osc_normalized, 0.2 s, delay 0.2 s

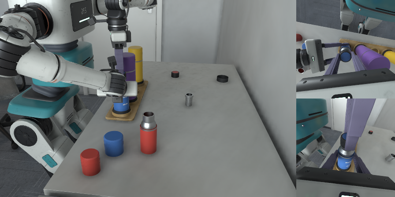R 303 -90 92, -17 85 -50, 98 19 0, 60. L 303 -93 170, 0 1 -100, -33 94 0, 45. Base. Camera 552 -970 501, -15 89 -43, 99 16 0

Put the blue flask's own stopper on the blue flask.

[0.000, 0.000, 0.000, 0.000, 0.000, 0.000, 0.23, 0.000, 0.000, 0.000, -0.001, 0.007, -0.620, 0.45, 0.000, 0.000, 0.000]
